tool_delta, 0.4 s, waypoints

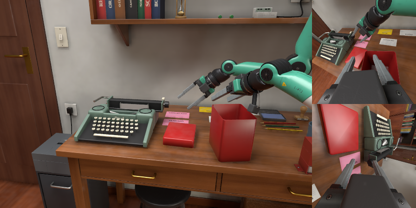R 129 361 976, -71 68 17, -65 -73 21, 56. L 240 279 785, -33 57 75, 94 17 28, 56. Base. Camera 497, 0 36 93, 100 1 0

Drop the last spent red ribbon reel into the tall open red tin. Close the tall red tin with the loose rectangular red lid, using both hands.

R493469537509500495500 L497379554521487559500 B500500500
